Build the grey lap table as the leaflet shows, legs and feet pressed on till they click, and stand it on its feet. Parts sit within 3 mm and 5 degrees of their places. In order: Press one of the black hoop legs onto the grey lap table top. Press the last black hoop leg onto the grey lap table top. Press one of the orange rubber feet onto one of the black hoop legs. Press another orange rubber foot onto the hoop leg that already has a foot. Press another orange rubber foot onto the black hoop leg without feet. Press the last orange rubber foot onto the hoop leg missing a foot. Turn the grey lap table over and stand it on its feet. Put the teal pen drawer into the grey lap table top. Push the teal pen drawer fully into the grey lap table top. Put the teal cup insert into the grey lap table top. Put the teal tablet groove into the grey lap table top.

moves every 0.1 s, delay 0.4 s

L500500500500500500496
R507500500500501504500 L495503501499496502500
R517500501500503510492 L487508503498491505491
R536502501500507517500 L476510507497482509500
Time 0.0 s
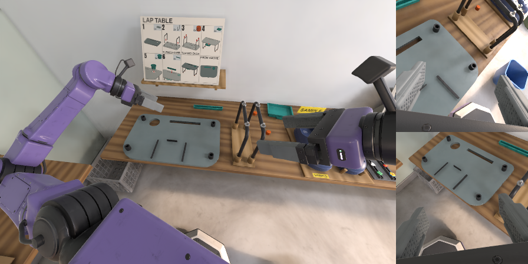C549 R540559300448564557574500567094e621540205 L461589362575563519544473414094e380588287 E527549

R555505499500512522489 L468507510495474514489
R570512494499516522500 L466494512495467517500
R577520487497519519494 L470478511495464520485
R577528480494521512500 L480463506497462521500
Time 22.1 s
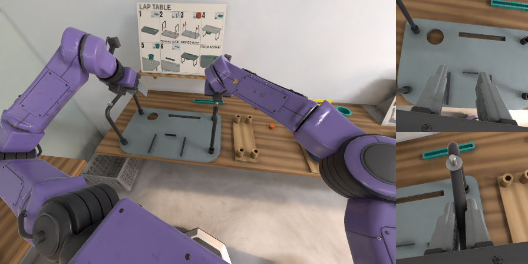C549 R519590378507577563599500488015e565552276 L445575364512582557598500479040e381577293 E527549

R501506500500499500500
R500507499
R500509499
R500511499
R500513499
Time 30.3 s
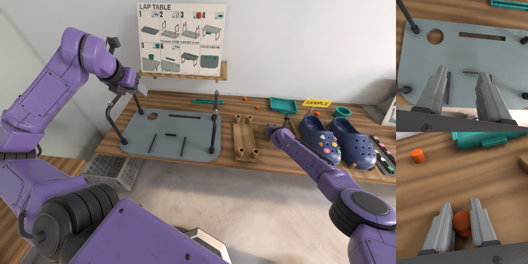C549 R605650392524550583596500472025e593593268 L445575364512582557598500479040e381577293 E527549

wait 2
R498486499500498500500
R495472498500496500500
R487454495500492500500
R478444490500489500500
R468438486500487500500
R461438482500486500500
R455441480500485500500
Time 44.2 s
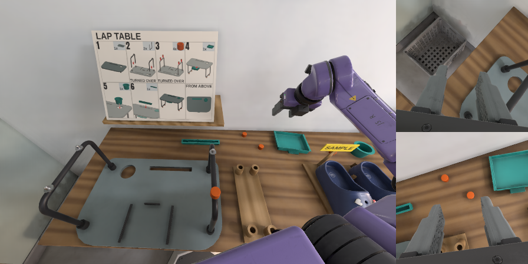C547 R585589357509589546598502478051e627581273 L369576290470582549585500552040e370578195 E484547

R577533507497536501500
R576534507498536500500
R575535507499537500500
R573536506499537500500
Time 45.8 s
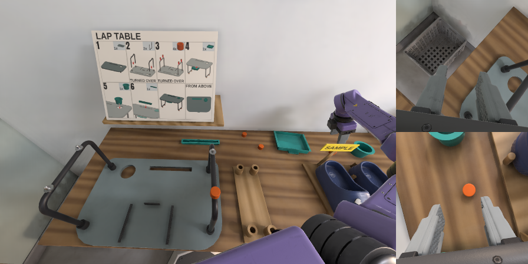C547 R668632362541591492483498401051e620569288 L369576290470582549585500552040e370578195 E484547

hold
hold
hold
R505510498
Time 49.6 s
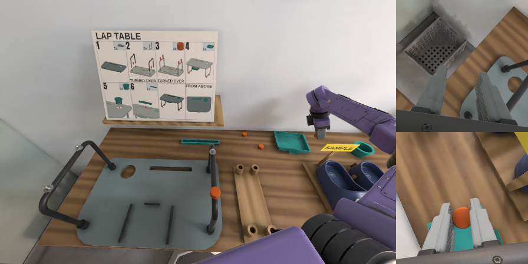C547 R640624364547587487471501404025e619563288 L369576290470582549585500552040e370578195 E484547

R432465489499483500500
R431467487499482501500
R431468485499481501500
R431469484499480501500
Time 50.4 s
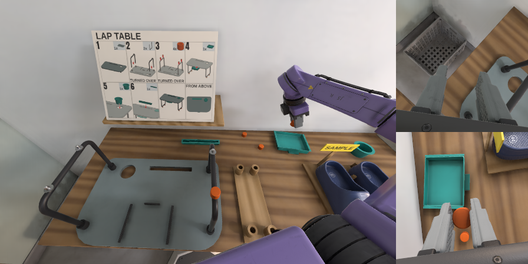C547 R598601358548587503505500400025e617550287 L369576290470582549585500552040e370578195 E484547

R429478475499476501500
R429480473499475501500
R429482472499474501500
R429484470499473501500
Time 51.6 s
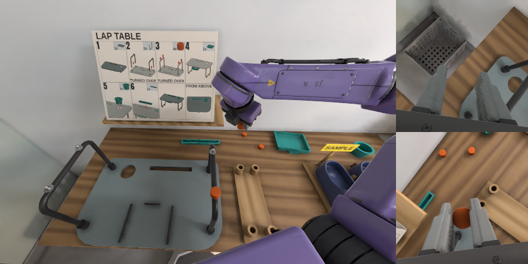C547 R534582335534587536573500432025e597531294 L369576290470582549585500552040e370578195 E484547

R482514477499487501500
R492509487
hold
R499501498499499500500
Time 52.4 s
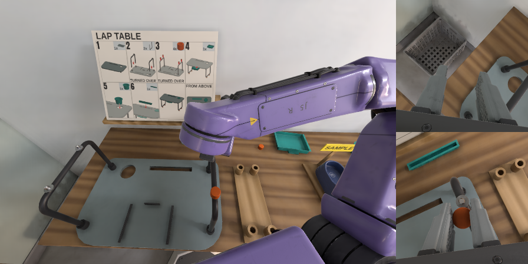C547 R511587315514587547596500472025e586528300 L369576290470582549585500552040e370578195 E484547

R505507517
R505508517
R504508512
R502508506500499500500
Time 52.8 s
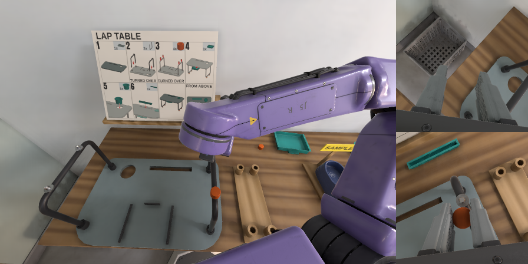C547 R511587315514588546596500472025e586528300 L369576290470582549585500552040e370578195 E484547

R500510502
R500513500
R500515500
R500515500
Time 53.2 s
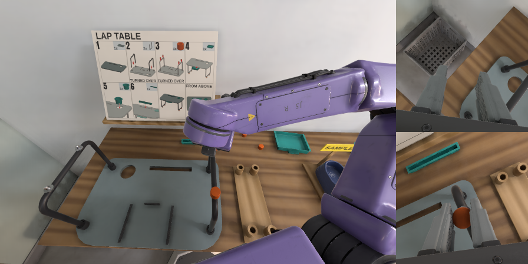C547 R512589320514588546596500472025e587530301 L369576290470582549585500552040e370578194 E484547

hold
R500505500
R500504500499500500500
hold
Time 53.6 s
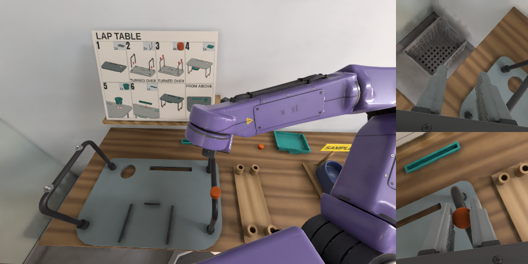C547 R512593321514588546596499473025e587532302 L369576290470582549585500552040e370578195 E484547

hold
hold
R500500500
R500497500
hold
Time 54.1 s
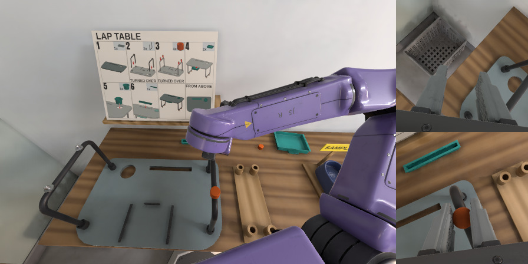C547 R512594321513588547596500473025e587532303 L369576290470582549585500552040e370578195 E484547

hold
hold
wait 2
R500500499
hold
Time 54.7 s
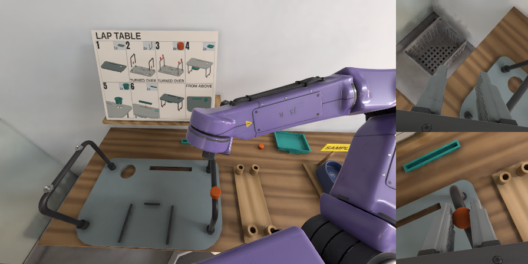C547 R512594321513588546596500473025e587532303 L369576290470582549585500552040e370578194 E484547

hold
hold
R500500500500500500500
hold
hold
hold
R500500500500500500526
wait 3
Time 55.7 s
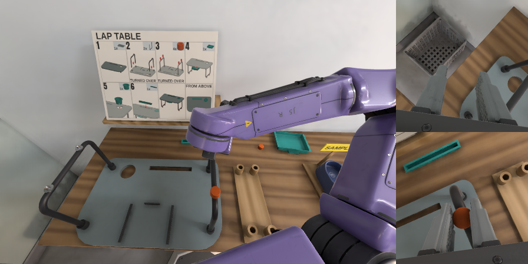C547 R512594321513588546596500473025e587532303 L369576290470582549585500552040e370578195 E484547

R500497499
R499484495
R502473495499500500500
R516476506495497501500
R533490521491495502500
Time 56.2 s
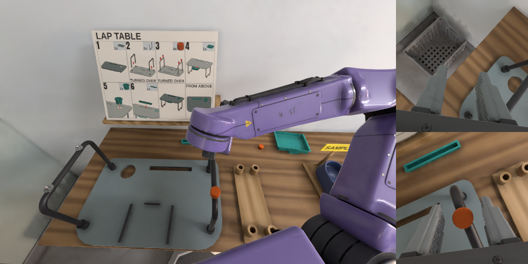C547 R512594321513588546596500473051e587532303 L369576290470582549585500552040e370578195 E484547

R548509534490493502500
R556524539492492502500
R557533539496491501500
R556537537499491500500
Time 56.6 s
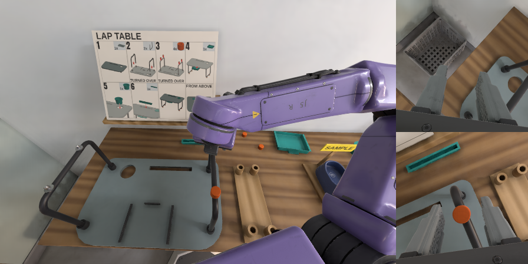C547 R516588322512590543597500475051e594533300 L369576290470582549585500552040e371578195 E484547

R554539536501491499500
R555541536502492499500
R555543535503492499500
R555544535505492499500
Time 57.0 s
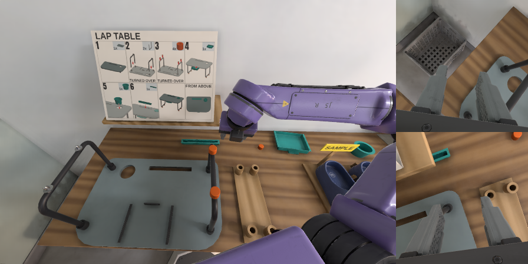C547 R533596334506593537599500484051e611548293 L369576290470582549585500552040e370578194 E484547

R554545533506491499500
R554545532507491499500
R554546531509491499500
R555546530511491499500
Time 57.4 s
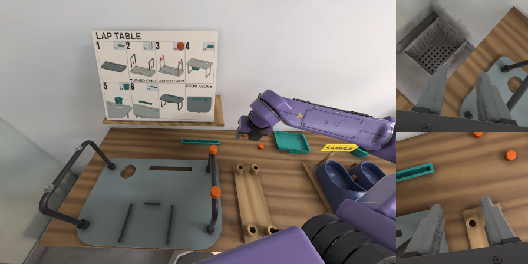C547 R550609346502592539600500493051e622566284 L369576290470582549585500552040e370578194 E484547

R555546528514491500500
R552545523516491500500e499546448
R543537515517492501500
R532526508516494501500
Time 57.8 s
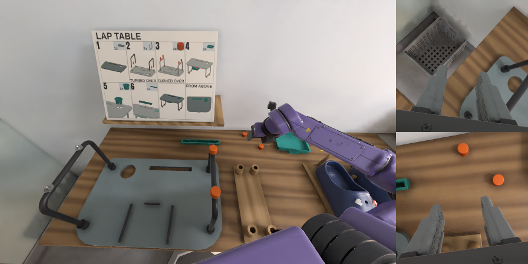C547 R567623356498588547600500504051e627585271 L369576290470582549585500552040e370578195 E484547

R519514503
R509506501507498500500
R503502500
hold
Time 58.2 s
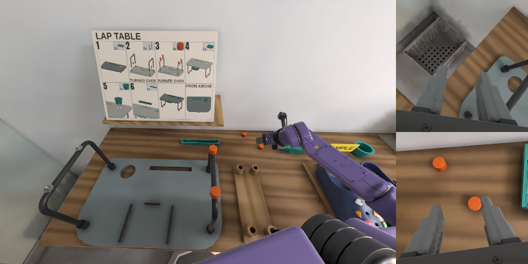C547 R581636362492579560599500513051e626598256 L369576290470582549585500552040e370578195 E484547

hold
R500502501
R499510505
R499520511
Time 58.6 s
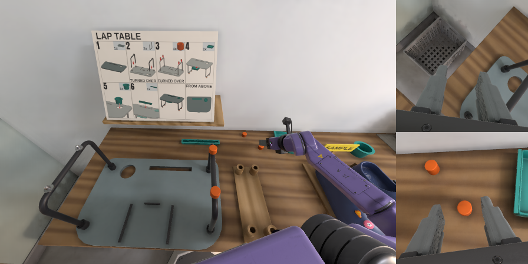C547 R583638362490575565599500515051e625601251 L369576290470582549585500552040e370578195 E484547

R498529514
R499533514
R499531510
R499526507
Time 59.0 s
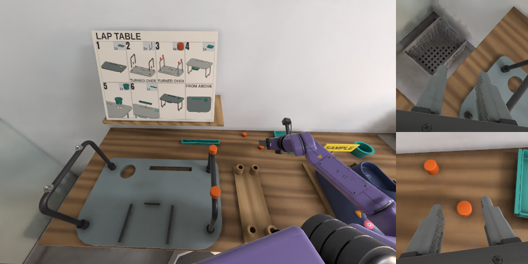C547 R583639363491575565599499515051e625601252 L369576290470582549585500552040e370578195 E484547

R499517503
hold
hold
hold
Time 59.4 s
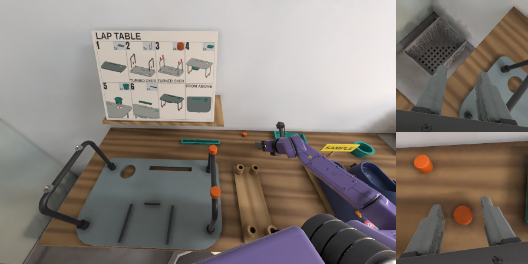C547 R583650367491575565599499515051e625601257 L369576290470582549585500552040e370578195 E484547

R500500500500500500460
R500500500500500500460
R500500500500500500460
R500500500499500500475
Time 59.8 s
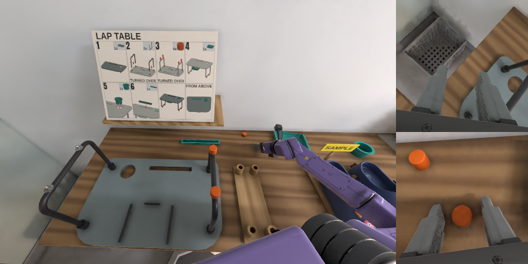C547 R583652368491575565599500515051e625601257 L369576290470582549585500552040e370578195 E484547

hold
hold
hold
R505485499500498500500
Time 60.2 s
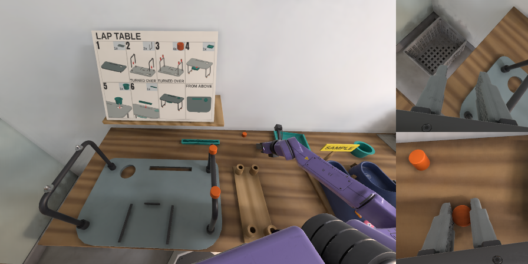C547 R583652368490575565599500515025e625601257 L369576290470582549585500552040e370578195 E484547

R509468498500496500500
R509446495500492500500
R503433492500489500500
R491426488500486500500
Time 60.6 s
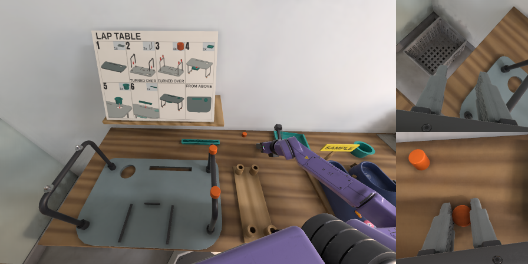C547 R583652368490576564599500515025e625601258 L369576290470582549585500552040e370578195 E484547

R478426484500484500500
R464430479500482500500
R454435476500481500500
R445442474500481500500
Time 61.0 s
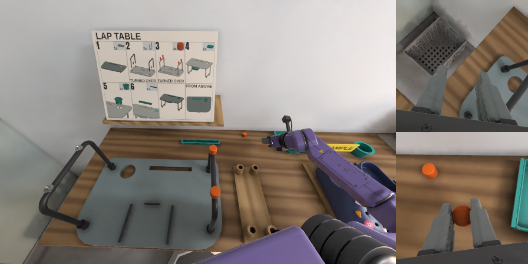C547 R584633366484576563597500525025e626598254 L369576290470582549585500552040e370578195 E484547

R439448473500481500500
R435453472500482500500
R432458472499482500500
R429462471499482501500
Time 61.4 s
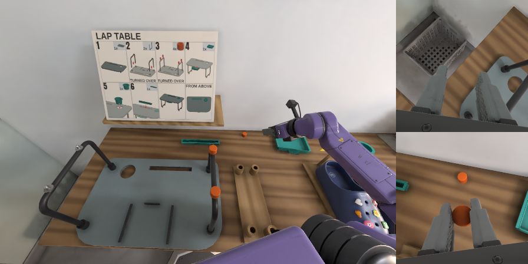C547 R572612359472576559590499543025e627595256 L369576290470582549585500552040e370578195 E484547

R428465471499482501500
R426469470500482501500
R426471470500483500500
R425474469500483500500
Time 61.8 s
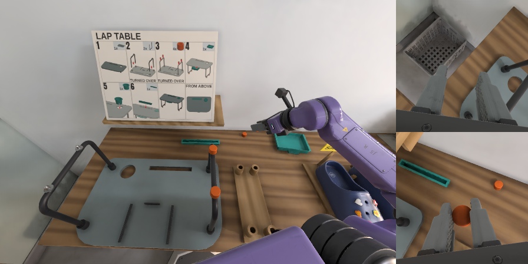C547 R551598350462576553580499560025e628587266 L369576290470582549585500552040e370578195 E484547

R424476469500483500500
R423478469500483501500
R423480469500483501500
R423482469500484501500
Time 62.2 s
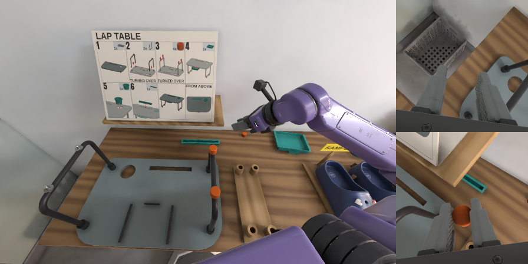C547 R528588341453576544568499573025e625572279 L369576290470582549585500552040e370578195 E484547

R422484469500484501500
R422486469500484501500
R421488469500484501500
R421489469500484501500
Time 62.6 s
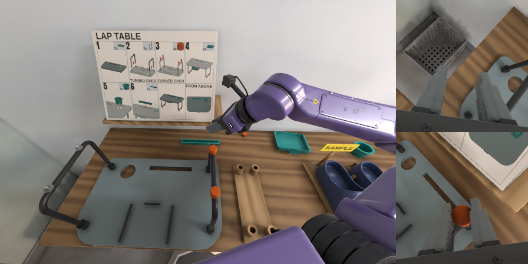C547 R507582332447576536556499583025e618557288 L369576290470582549585500552040e370578195 E484547

R421491469499484501500
R422492468499484502500
R422494468500484502500
R422496468500484502500
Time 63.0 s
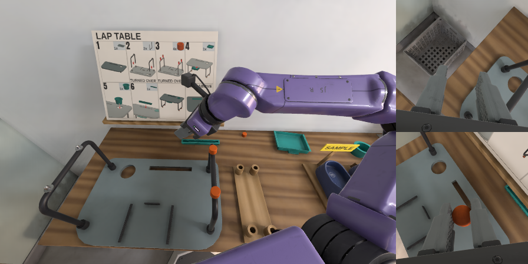C547 R483578323442577527541499591025e601540298 L369576290470582549585500552040e370578195 E484547

R422498468500484501500
R422501468500484501500
R422503468500484501500
R423507468500485501500
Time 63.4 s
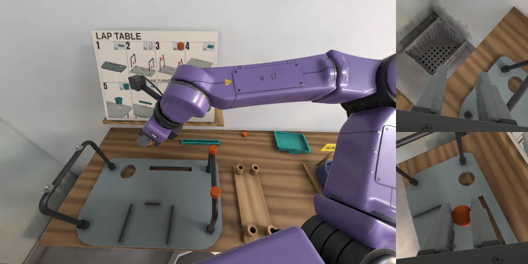C547 R456575312437576515522499597025e574531308 L369576290470582549585500552040e370578195 E484547

R423510468500485501500
R425516467500485501500
R429521468500485501500e430524489
R441524472500488501500
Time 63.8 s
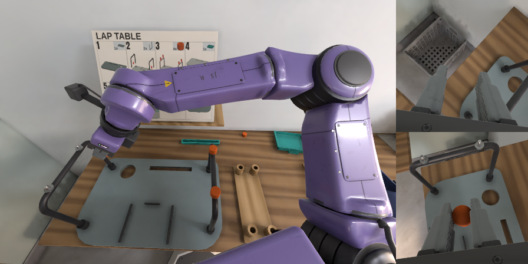C547 R434576303436577505507500600025e556531310 L369576290470582549585500552040e370578195 E484547

R456524478500491501500
R474518486
hold
hold
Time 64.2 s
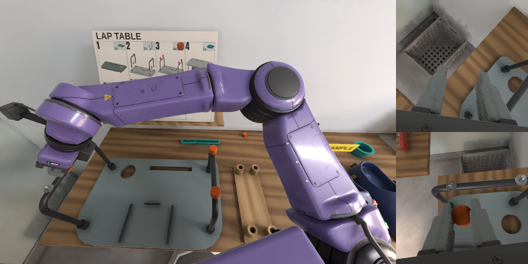C547 R409582292436577493489500599025e527539307 L369576290470582549585500552040e370578195 E484547

hold
R500500500
hold
R496501500500500501500
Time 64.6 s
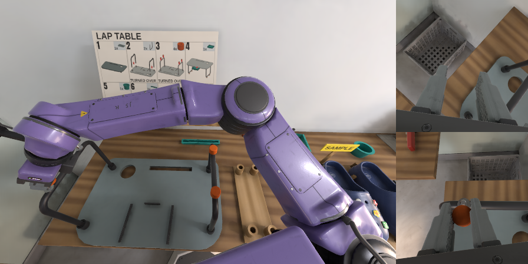C547 R402586288436576490485500599025e521542306 L369576290470582549585500552040e370578195 E484547

R491503499
R486506498
R482508497500500501500
R484508498
R490508499
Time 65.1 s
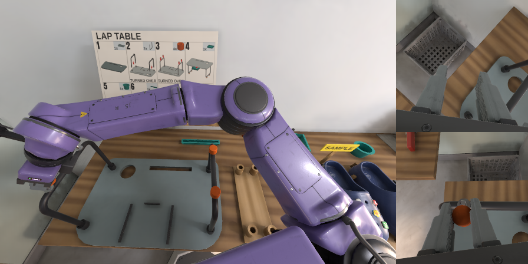C547 R402586288436576490485500599025e520543305 L369576290470582549585500552040e370578195 E484547

R496509500
R500511500
R501514500
R500516500
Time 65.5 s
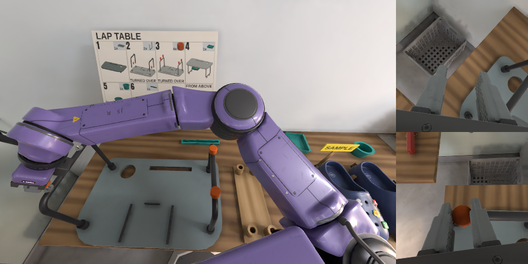C547 R397589287435576490485500599025e515545304 L369576290470582549585500552040e370578195 E484547

R500513500
R500507500
hold
R500503500
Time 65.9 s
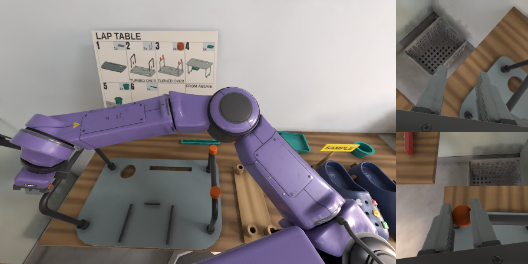C547 R396592287435575490485500599025e515547304 L369576290470582549585500552040e370578195 E484547

hold
hold
R500500500
R500498500
R500497500
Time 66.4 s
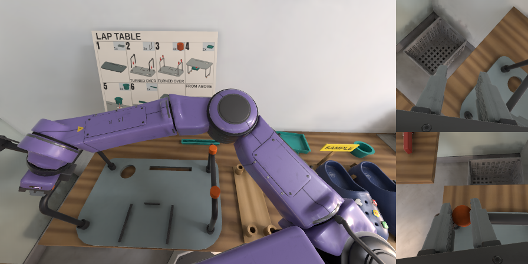C547 R396594287435575490485500599025e515547304 L369576290470582549585500552040e370578195 E484547

hold
hold
hold
R501500499
hold
R501500499
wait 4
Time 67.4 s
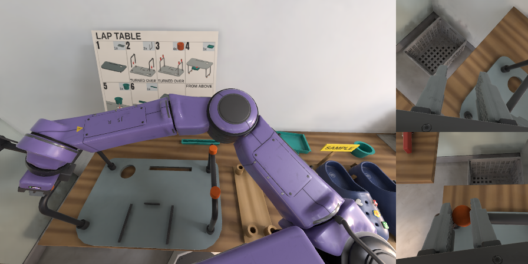C547 R396594287435575490485500599025e515547304 L369576290470582549585500552040e370578195 E484547

hold
R501500500500500500525
hold
R500499500
hold
R501496500
R504483501501499500500
R511468502501500500500
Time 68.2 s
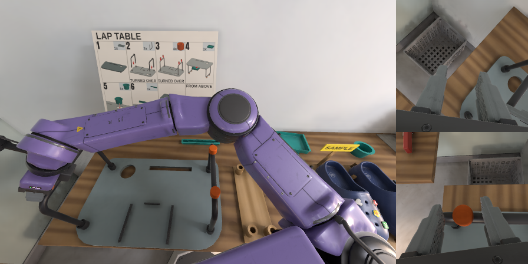C547 R396594287435575490485500599050e515547304 L369576290470582549585500552040e370578195 E484547

R527456506501503497500
R545453510501508494500
R560457516500512492500
R570463519500514491500
R575472522500515491500e561466502
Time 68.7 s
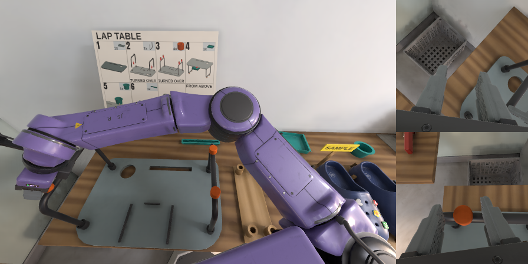C547 R398588288435575491485499599050e518544304 L369576290470582549585500552040e370578195 E484547

R577479524500515492500e565472501
R578486526499515493500e567478500
R579491528499516494500
R579496529499516494500
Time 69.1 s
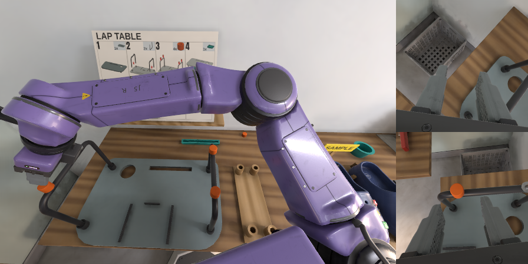C547 R416575293440580499497499600050e534532306 L369576290470582549585500552040e370578195 E484547

R580500530499516495500
R579504531499516495500
R579506531499516496500
R578509531498517496500
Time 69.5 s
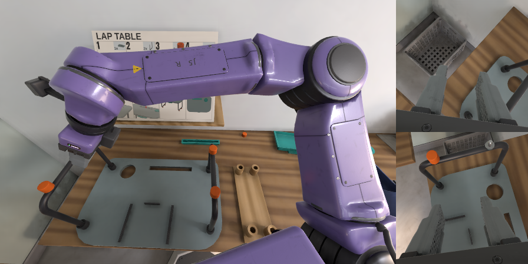C547 R440570301446584508514499599050e556526306 L369576290470582549585500552040e370578195 E484547

R577511532499517497500
R577514532499517497500
R576516533499517497500
R576518533499517498500
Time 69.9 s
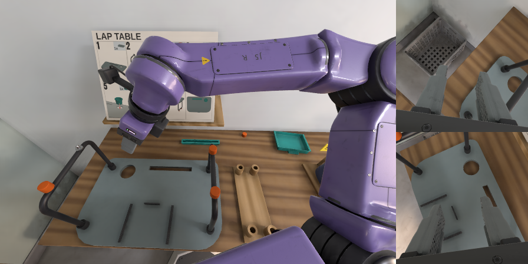C547 R465571311451586516530499595050e578528304 L369576290470582549585500552040e370578194 E484547

R575520534499517498500
R574522535499517499500
R573524535499517499500
R572526535500517499500
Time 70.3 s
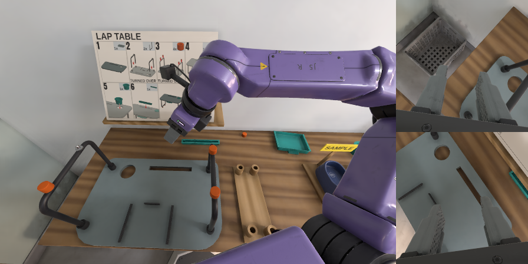C547 R489575321457587524547500588050e598536298 L369576290470582549585500552040e370578194 E484547

R571528536500517499500
R570530537501518499500
R569532538501518500500
R567534539501518500500
